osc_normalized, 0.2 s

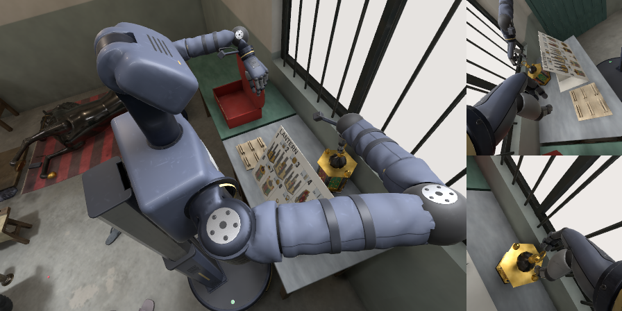R 589 -92 1056, 0 -1 -100, 94 33 -1, 43, tips 15 18 124, 24 75 125, 6 76 125, -10 40 66, -22 40 59. L 471 296 1128, 0 -7 -100, -1 100 -7, 7, tips 16 -31 125, 15 -62 126, 6 -44 75, -10 -40 66, -22 -39 60. Base. Camera 52 -373 1733, 21 57 -79, 85 -51 -14

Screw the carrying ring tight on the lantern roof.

[-0.003, 0.003, 0.003, 0.001, 0.001, 0.403, 0.12, 0.000, 0.000, 0.000, 0.000, 0.000, 0.000, 0.000, 0.000, 0.000, 0.000, 0.000, 0.000, 0.000, 0.000, 0.000, 0.000, 0.000, 0.000, 0.000, 0.000, 0.000, 0.85, 0.000, 0.000, 0.000, 0.000, 0.000, 0.000, 0.000, 0.000, 0.000, 0.000, 0.000, 0.000, 0.000, 0.000, 0.000, 0.000, 0.000, 0.000]
